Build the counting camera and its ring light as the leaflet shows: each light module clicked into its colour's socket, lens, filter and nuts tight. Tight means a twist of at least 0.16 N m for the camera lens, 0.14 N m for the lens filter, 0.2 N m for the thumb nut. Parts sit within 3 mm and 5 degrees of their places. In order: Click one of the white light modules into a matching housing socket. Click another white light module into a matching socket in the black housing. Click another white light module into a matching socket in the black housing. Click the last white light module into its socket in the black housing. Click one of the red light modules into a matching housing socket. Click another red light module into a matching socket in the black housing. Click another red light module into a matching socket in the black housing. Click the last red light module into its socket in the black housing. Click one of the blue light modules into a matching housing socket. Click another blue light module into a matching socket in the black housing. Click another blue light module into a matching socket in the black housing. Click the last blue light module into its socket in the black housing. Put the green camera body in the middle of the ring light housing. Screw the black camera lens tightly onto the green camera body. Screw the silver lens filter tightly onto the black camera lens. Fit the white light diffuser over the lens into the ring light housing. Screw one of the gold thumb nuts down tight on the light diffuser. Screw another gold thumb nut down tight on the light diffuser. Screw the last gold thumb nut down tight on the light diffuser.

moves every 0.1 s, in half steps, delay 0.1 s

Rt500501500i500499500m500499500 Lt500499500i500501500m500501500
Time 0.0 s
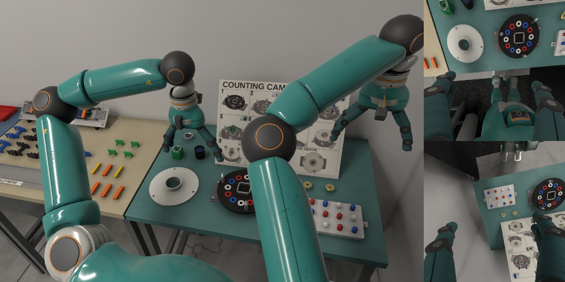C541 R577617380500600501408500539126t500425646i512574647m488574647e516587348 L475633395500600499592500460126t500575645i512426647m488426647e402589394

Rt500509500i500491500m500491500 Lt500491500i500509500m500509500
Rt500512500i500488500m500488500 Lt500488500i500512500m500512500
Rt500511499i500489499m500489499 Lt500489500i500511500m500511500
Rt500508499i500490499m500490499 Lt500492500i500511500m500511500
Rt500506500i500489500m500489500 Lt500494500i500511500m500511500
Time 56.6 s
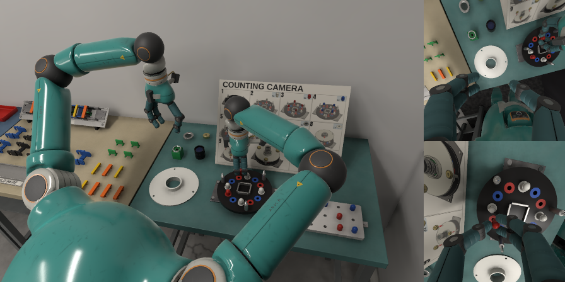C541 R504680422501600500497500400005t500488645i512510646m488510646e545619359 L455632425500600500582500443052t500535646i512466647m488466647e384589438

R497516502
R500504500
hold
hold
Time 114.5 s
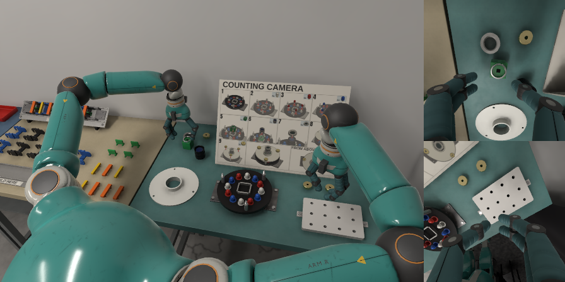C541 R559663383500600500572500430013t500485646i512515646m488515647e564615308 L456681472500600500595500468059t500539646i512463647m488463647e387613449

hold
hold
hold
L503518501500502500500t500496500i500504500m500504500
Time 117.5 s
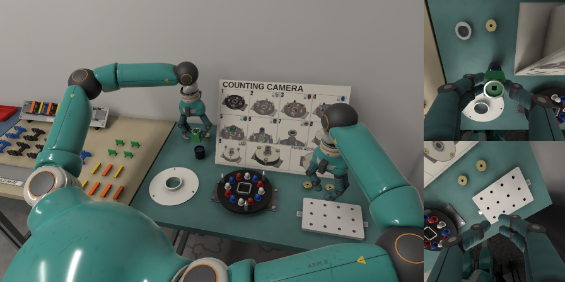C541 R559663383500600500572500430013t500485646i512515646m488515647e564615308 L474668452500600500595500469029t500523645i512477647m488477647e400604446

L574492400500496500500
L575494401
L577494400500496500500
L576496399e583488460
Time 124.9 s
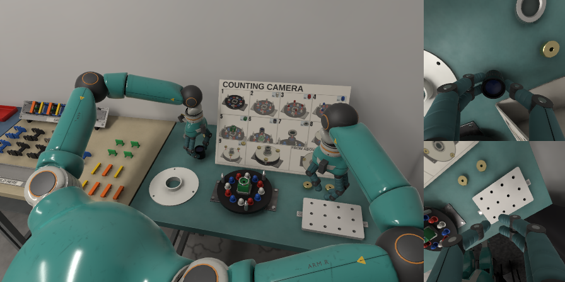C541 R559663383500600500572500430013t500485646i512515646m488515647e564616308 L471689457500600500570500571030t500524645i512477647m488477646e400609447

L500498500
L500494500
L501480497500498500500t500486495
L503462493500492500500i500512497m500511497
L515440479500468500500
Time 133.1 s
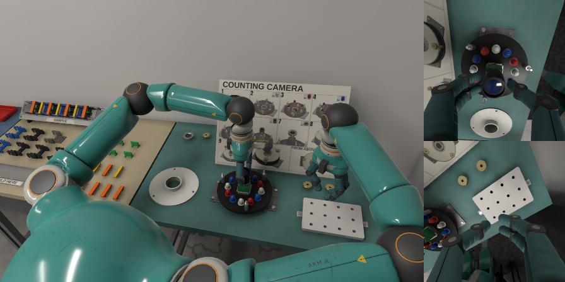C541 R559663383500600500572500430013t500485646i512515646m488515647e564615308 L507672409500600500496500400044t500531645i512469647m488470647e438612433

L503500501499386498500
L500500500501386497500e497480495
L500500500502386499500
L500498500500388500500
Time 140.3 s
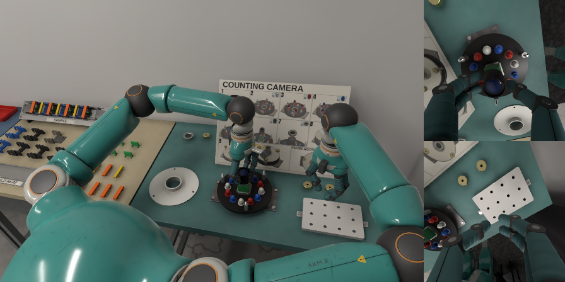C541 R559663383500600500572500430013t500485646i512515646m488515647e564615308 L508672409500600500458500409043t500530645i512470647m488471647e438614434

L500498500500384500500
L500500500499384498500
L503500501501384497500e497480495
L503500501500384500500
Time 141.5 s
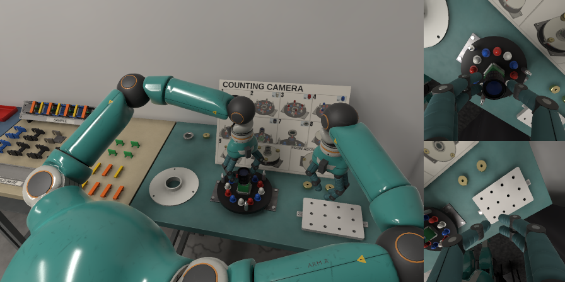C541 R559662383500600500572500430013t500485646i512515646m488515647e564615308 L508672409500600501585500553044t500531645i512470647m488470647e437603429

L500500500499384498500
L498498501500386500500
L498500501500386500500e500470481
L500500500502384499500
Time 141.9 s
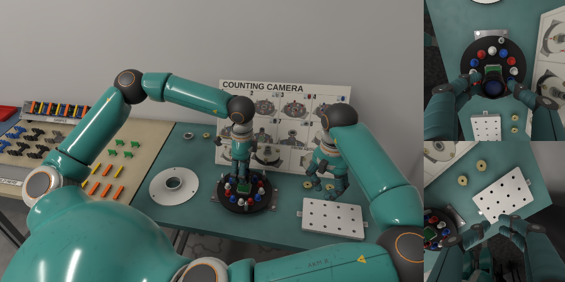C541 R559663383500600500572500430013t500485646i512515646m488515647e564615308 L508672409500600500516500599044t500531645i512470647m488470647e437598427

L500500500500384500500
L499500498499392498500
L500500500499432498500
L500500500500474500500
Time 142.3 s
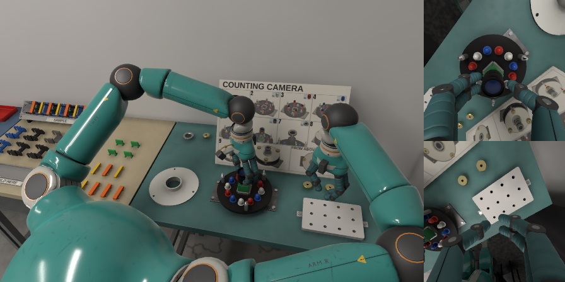C541 R559663383500600500572500430013t500485646i512515646m488515647e564615308 L508672409500600500447500585044t500531645i512470647m488470647e437593423

hold
hold
L500500500500502500500t500496500i500505500m500505500
Lt500495500
L500500500500502500500t500495500i500506500m500505500
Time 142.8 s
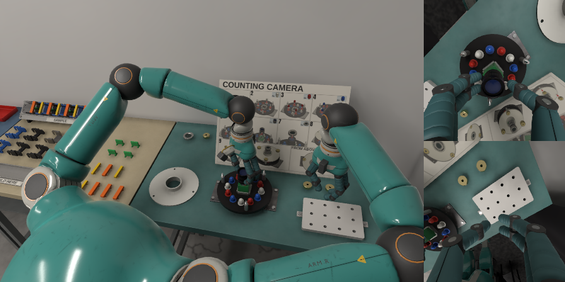C541 R559663383500600500572500430013t500485646i512515646m488515647e564615308 L508672409500600500445500584039t500529645i512472647m488473647e437593423

L500500500500506500500t500495500i500506500m500505500
L498500501500524500500t500495500i500506500m500506500
L498500501500548500500t500499500i500502500m500501500
L500500500500578500500t500495498i500504498m500503498
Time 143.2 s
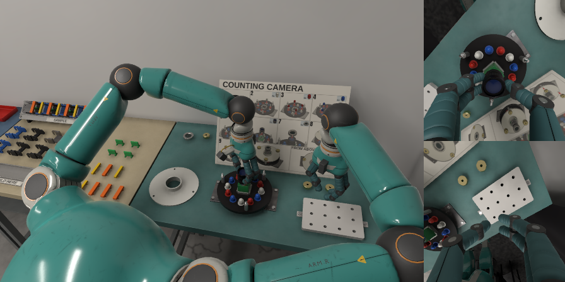C541 R559663383500600500572500430013t500485646i512515646m488515647e564615308 L508672409500600500456500590032t500525646i512476647m488476647e437595424

L501502502501602502500t500491497i500508497m500506498
L501500502501612502500t500489496i500509497m500508497
L501500502500614500500t500490497
L500500500500616500500t500490497i500510497m500509498
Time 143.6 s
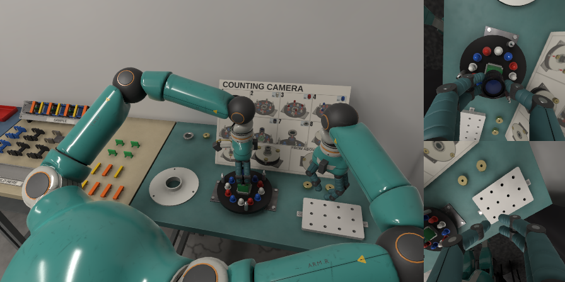C541 R559663383500600500572500430013t500485646i512515646m488515647e564615308 L508672409500600500529500596030t500524645i512476647m488477646e437600428

L500500500501616502500e501518509
L500500500501616502500
L502500499498616501500
L499500498498616501500
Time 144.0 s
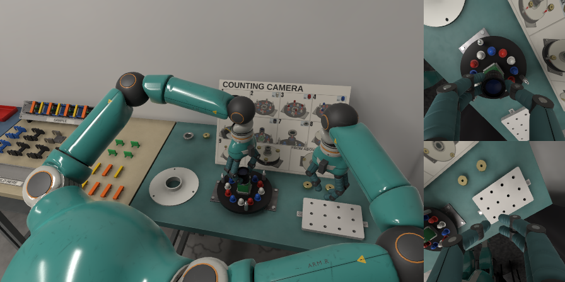C541 R559663383500600500572500430013t500485646i512515646m488515647e564615308 L508672409500600500591500541030t500524645i512477647m488477646e437605430

L499502498501616502500
L499502498501616502500e503516505
L499502498501616502500
L498500501500616500500
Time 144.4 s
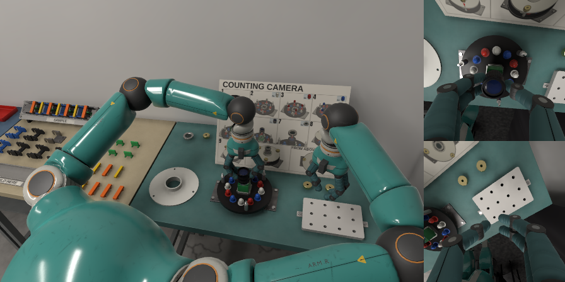C541 R559662383500600500571500430013t500485646i512515646m488515647e564615308 L508672409500600500591500458030t500524645i512477647m488477647e437609432

L498500501498616501500
L498500501499616503500e502514503
L498502501501616502500
L498500501501616502500
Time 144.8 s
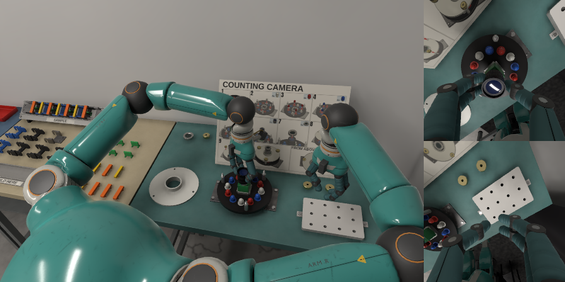C541 R559663383500600500572500430013t500485646i512515646m488515647e564615308 L508672409500600500528500404030t500524645i512477646m488477647e438613433

L498500501500616500500
L498502501500616500500
L498502501500616500500e498508504
L498502501501616502500
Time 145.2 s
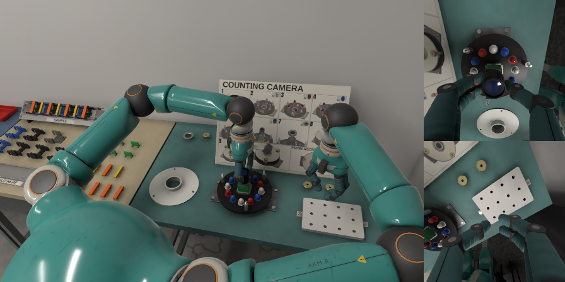C541 R559663383500600500572500430013t500485646i512515646m488515647e564615308 L508672409500600500446500416030t500524645i512477646m488477647e438616434

L499500503501616502500
L499502503501616502500
L499502503498608501500
L498502501500568500500
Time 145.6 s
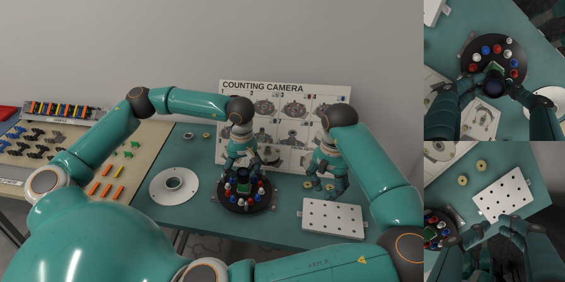C541 R559663383500600500572500430013t500485646i512515646m488515647e564615308 L507672409500600500401500485030t500524645i512477646m488477647e438619435

L500502500500526500500
hold
hold
Lt500492498i500506499m500506499
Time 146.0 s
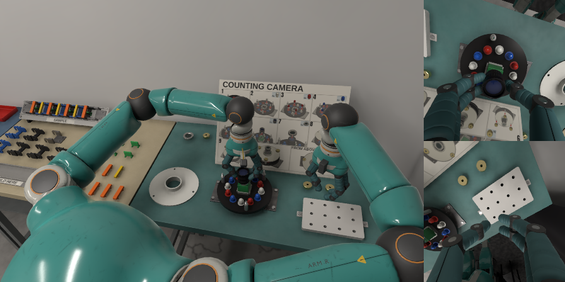C541 R559663383500600500572500430013t500485646i512515646m488515647e564615308 L508672409500600500400500506030t500524645i512477646m488477647e438619435

L498500501500494500500t500497499i500502499m500502499
L498500501500476500500t500501500i500499500m500499500
L500502500500452500500t500502500i500498500m500498500
L500502500500422500500t500503500i500497500m500497500e501488497
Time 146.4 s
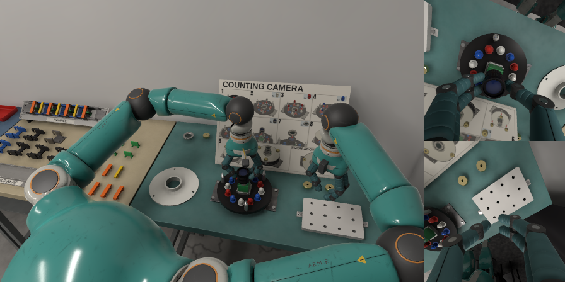C541 R559663383500600500572500430013t500485646i512515646m488515647e564615308 L507672409500600500401500488033t500526645i512475646m488475647e438619435

L502500499500398500500t500504500i500496500m500496500
L502498499500386500500t500504500i500495500m500495500
L501500497500384500500t500503500
L502498499502384499500i500498500e497480495
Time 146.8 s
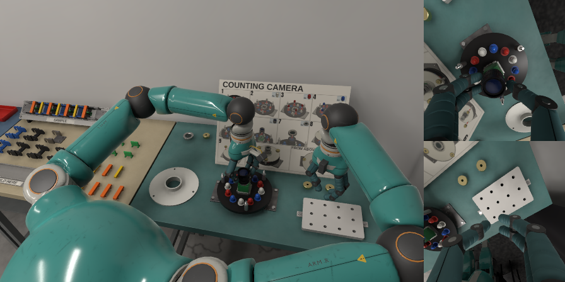C541 R559663383500600500572500430013t500485646i512515646m488515647e564614308 L508672409500600500440500420043t500530645i512470647m488471647e438616434

L500500500502384499500
L500500500501384497500
L502498499501386497500
L501500502499386498500
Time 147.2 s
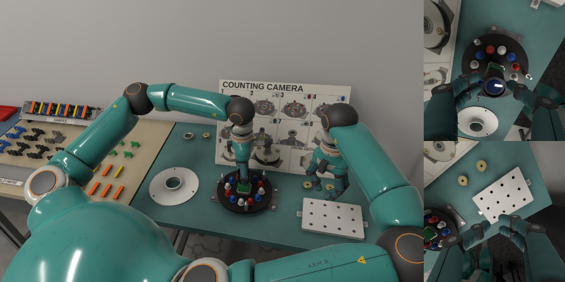C541 R559662383500600500572500430013t500485646i512515646m488515647e564615308 L508672409500600501520501402044t500531645i512470647m488470647e438612433

L503500501499384498500
L501500502500384500500e502480492
L500500500500384500500
L500498500500384500500
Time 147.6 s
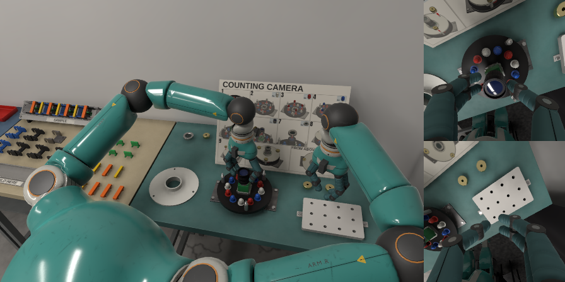C541 R559662383500600500572500430013t500485646i512515646m488515647e564615308 L508672409500600500587500451044t500531645i512470647m488470647e437609432

L500500500500384500500
L501500502501384497500e499478491
L501500502501384497500
L498500501500384500500
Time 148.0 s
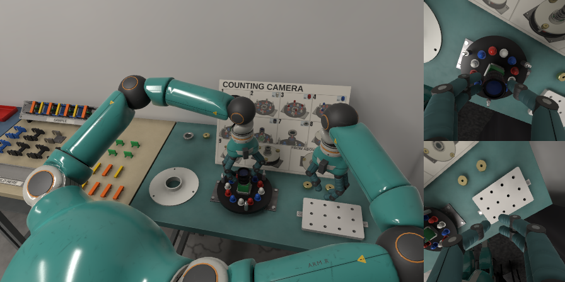C541 R559663383500600500572500430013t500485646i512515646m488515647e564615308 L508672409500600500594500534044t500531645i512470647m488470647e437605430

L498500501500384500500
L500500500500384500500e499474487
L500500500499386498500
L500498500501386497500
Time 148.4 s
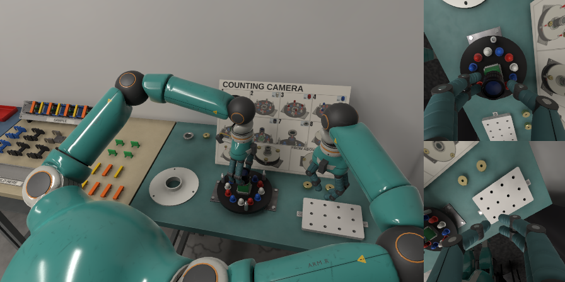C541 R559662383500600500572500430013t500485646i512515646m488515647e564615308 L508672409500600500536500593044t500531645i512470647m488470647e437600428

L498500501500384500500
L499500498500384500500
L500500500500392500500
L500500500500432500500
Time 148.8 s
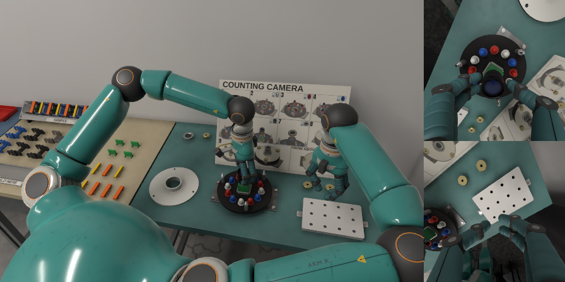C541 R559663383500600500572500430013t500485646i512515646m488515647e564615308 L508672409500600500455500589044t500531645i512470647m488470647e437595425

hold
L498500501500496500500
hold
L500500500
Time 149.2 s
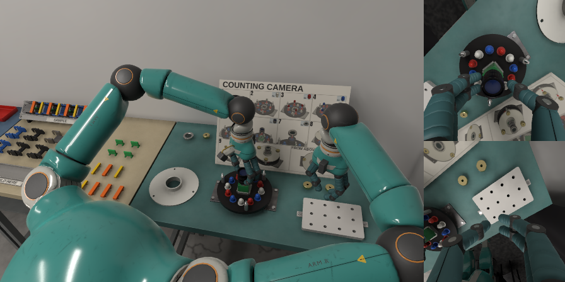C541 R559663383500600500572500430013t500485646i512515646m488515647e564615308 L507672409500600500445500584044t500531645i512470647m488470647e437595424

Lt500496500i500504500m500505500
Li500505500m500506500
L499500498500502500500t500496500i500505500
Lt500496500i500505500m500506500
L500500500500506500500t500496500i500505500m500501500
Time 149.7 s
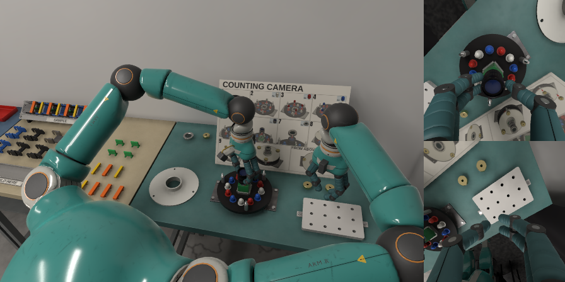C541 R559663383500600500572500430013t500485646i512515646m488515647e564615308 L507672409500600500446500584035t500526645i512474647m488475647e437595424

L500500500500524500500t500499500i500505500
L499500503500546500500t500498499i500502499m500504499
L499500503500578500500t500494498i500504498m500508498e498510508
L501500502500602500500t500493498i500505498
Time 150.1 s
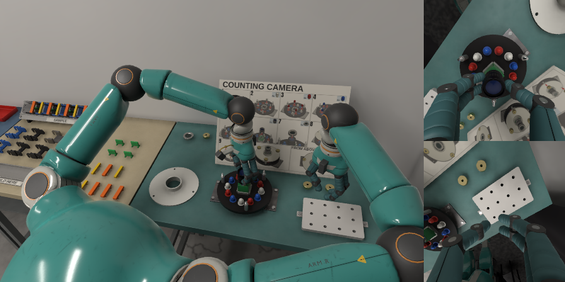C541 R559663383500600500572500430013t500485646i512515646m488515647e564615308 L507672409500600500468500595032t500525645i512476647m488476647e437596426

L502500499500612500500t500493498i500507498
L500500500501616502500
L500500500501616502500t500493498
L500500500501616502500
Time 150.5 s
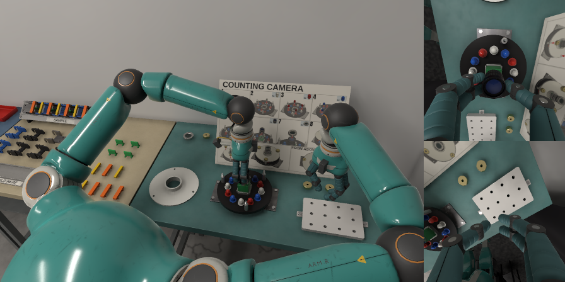C541 R559663383500600500572500430013t500485646i512515646m488515647e564615308 L508672409500600500549500587031t500525645i512476646m488477647e437602429

L500502500498616501500t500491498i500507498m500507498
L500502500498616501500t500493498i500506498m500506498e503518508
L500502500501616502500t500492498i500507498m500507498
L499502498501616502500t500491497i500508498m500508498
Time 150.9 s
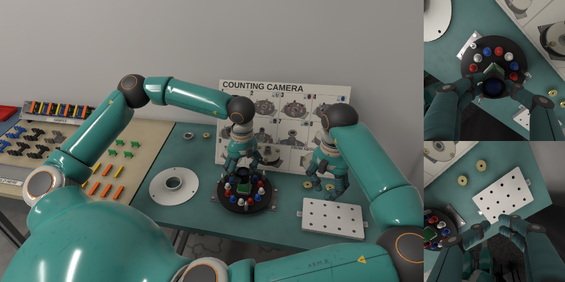C541 R559663383500600500572500430013t500485646i512515646m488515647e564615308 L508672409500600500598500521030t500524645i512476646m488477647e437606431

L499502498501616502500t500492498i500507498m500507498
L499502498500616500500t500490497i500508498
L497500499498616501500m500508498
L498500501499616503500e500514504
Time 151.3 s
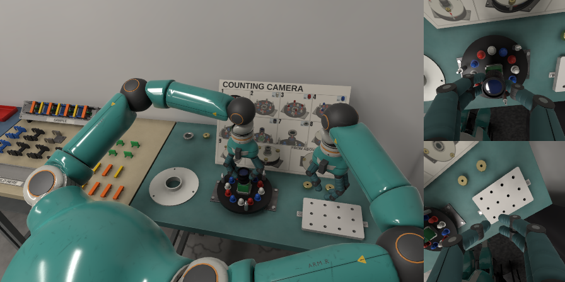C541 R559663383500600500572500430013t500485646i512515646m488515647e564615308 L508672409501600500580500440030t500524645i512477646m488478647e437611433

L498500501501616502500
L498502501501616502500
L498502501500616500500
L498500501500616500500
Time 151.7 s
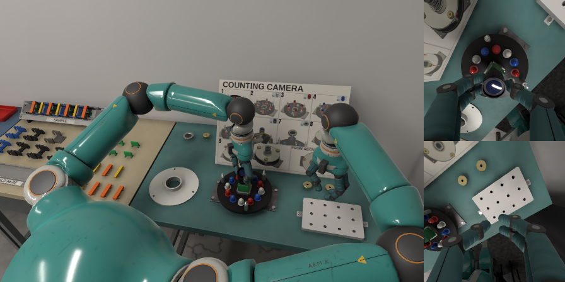C541 R559663383500600500572500430013t500485646i512515646m488515647e564615308 L508672409500600500507500400030t500524645i512477646m488478647e438614434

L498500501501616502500e501508502
L498502501501616502500
L501502502500616500500
L499502503498616501500
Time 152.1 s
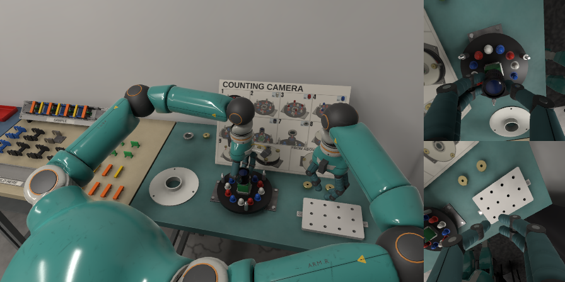C541 R559663383500600500572500430013t500485646i512515646m488515647e564615308 L507672409500600500429500430030t500524645i512477646m488478647e438617435

L498500501499616503500
L498502501501608502500
L498502501500568500500
L498502501500526500500
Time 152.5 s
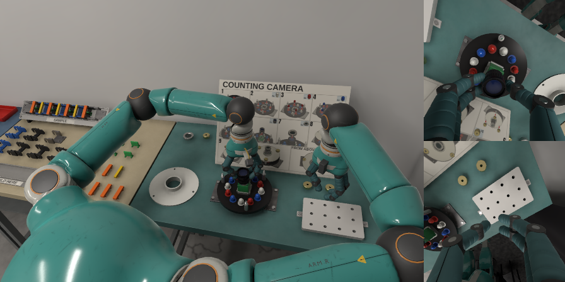C541 R559663383500600500572500430013t500485646i512515646m488515647e564615308 L507672409500600500400500501030t500524645i512477646m488478647e438620435

hold
L500502500
Lt500492498i500506498m500506498
Lt500497500i500502500m500502500
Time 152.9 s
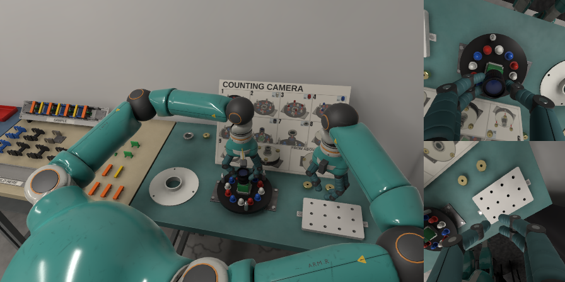C541 R559663383500600500572500430013t500485646i512515646m488515647e564615308 L507672409500600500400500506030t500524645i512477646m488478647e438620435

L498500501501494502500t500501500i500499500m500499500
L500502500500474500500t500502500i500498500m500498500e500490500
L500502500500450500500t500503500i500497500m500497500
L500500500500422500500t500504500i500496500m500496500
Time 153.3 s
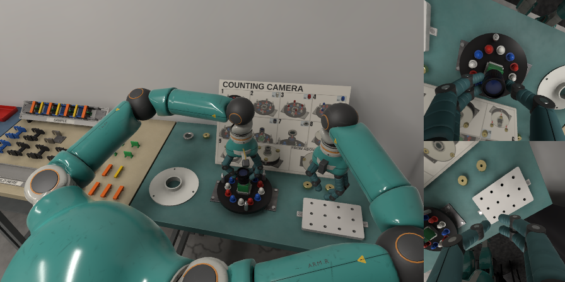C541 R559663383500600500572500430013t500485646i512515646m488515647e564615308 L507672409500600500401500487035t500527645i512474646m488475647e438618435

L501498497500398500500i500496500m500495500
L501500497501388497500t500503500i500497500
L502500499501384497500
L500498500500384500500e501484494
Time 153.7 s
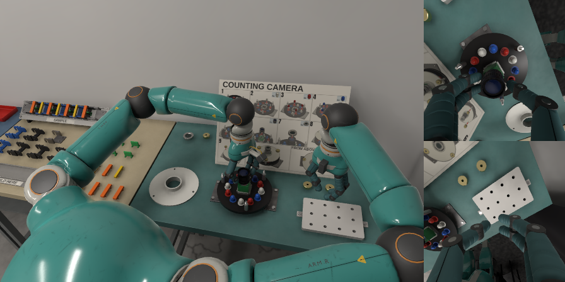C541 R559663383500600500572500430013t500485646i512515646m488515647e564615308 L507672409500600500439501421043t500530645i512470646m488470647e438616434

L500498500500384500500
L503500501501384497500
L502500499499384498500
L500500500500384500500e499480494
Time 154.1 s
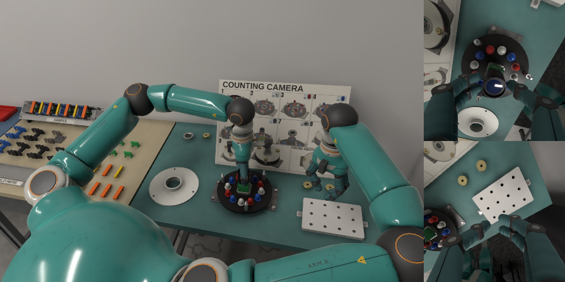C541 R559663383500600500572500430013t500485646i512515646m488515647e564615308 L508672409500600500520500402044t500531645i512470646m488470647e438613434

L501500502500384500500
L503500501501386497500
L501502502501386497500
L500498500500384500500
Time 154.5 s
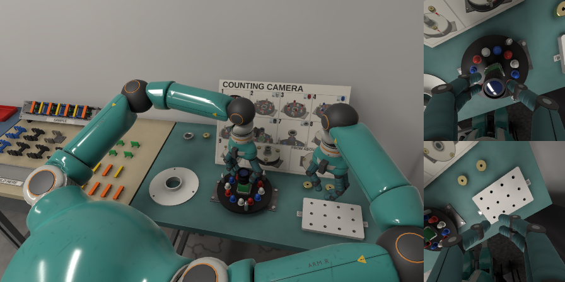C541 R559663383500600500572500430013t500485646i512515646m488515647e564615308 L508672409500600500587500451044t500531645i512470646m488470647e437610432

L500498500500384500500e497480492
L500500500500384500500
L501500502500384500500
L501500502499384498500e496476490
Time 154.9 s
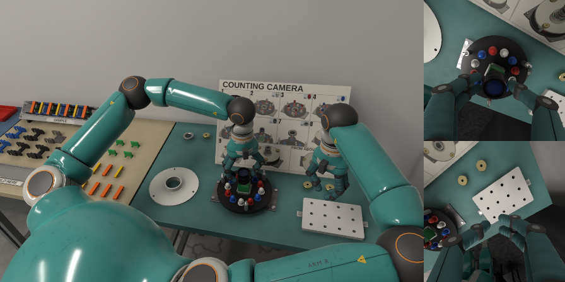C541 R559663383500600500572500430013t500485646i512515646m488515647e564615308 L508672409500600500594500534044t500531645i512470646m488470647e437606431

L498500501501384497500
L498500501502386499500
L500500500500386500500
L500500500500384500500
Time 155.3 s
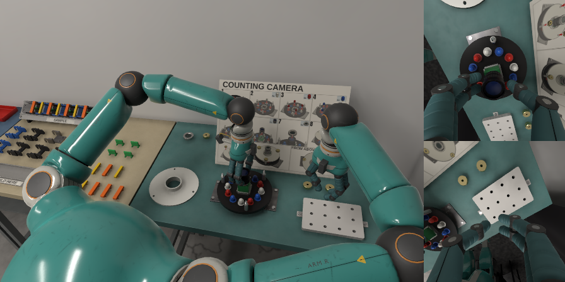C541 R559663383500600500572500430013t500485646i512515646m488515647e564615308 L508672409500600501537500593044t500531645i512470646m488470647e437601428

L498500501499384498500
L497498499499384498500e498470482
L498500501500392500500
L500500500500432500500
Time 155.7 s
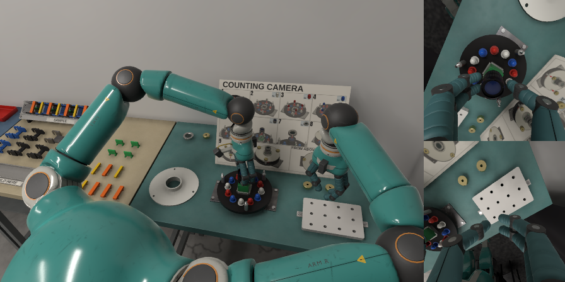C541 R559663383500600500572500430013t500485646i512515646m488515647e564615308 L507672409500600500455500590044t500531645i512470646m488470647e437595425

hold
L500500500500496500500
hold
hold
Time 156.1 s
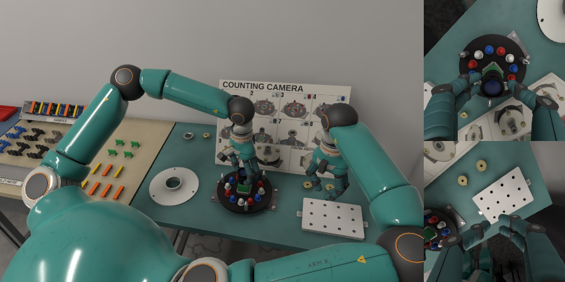C541 R559663383500600500572500430013t500485646i512515646m488515647e564615308 L507672409500600500445500584044t500531645i512470646m488470647e437595424

L501498497500502500500t500496500i500504500m500505499
Li500505500m500506499
L500498500500502500500t500496500m500505500
L500500500500506500500t500496500i500505500m500504500
L500500500500524500500t500496500i500505500m500505500
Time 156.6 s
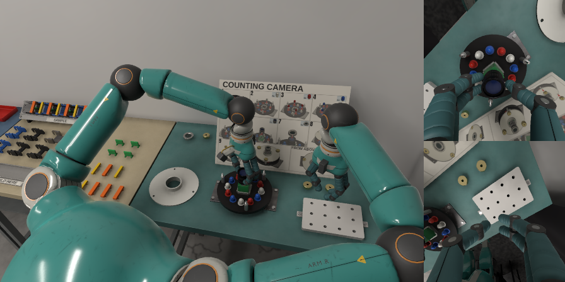C541 R559663383500600500572500430013t500485646i512515646m488515647e564615308 L508672409500600500447500585035t500527645i512474646m488475647e437595424

L500500500500546500500t500499500i500505500m500499500
L500500500500576500500t500497499i500502499m500502499
L501500502500600500500t500491497i500506498m500507498
L501500502501612502500t500485495i500510497m500512497
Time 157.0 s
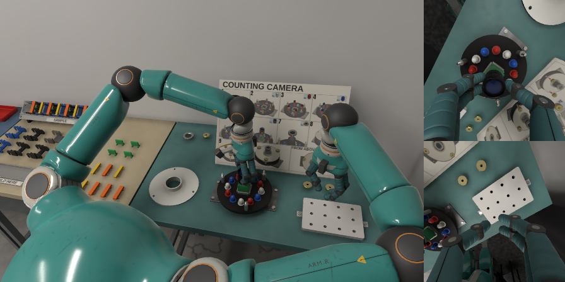C541 R559663383500600500572500430013t500485646i512515646m488515647e564615308 L508672409500600500487500599032t500525645i512477647m488476646e437598427

L501500502501614502500
L500500500500614500500t500486496i500511497m500513497
L500500500500614500500t500484494i500512496m500514496e499516510
L502500499501614502500
